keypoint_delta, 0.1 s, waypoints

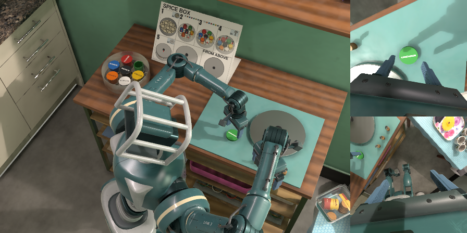R 248 1216 634, 0 100 0, 43 0 -90, 110. L 194 1489 986, 0 100 0, -50 0 86, 70. Base. Camera 2348, -3 81 58, 100 4 0

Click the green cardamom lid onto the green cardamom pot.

R500500500 L499509500501499499501499499 B500500500
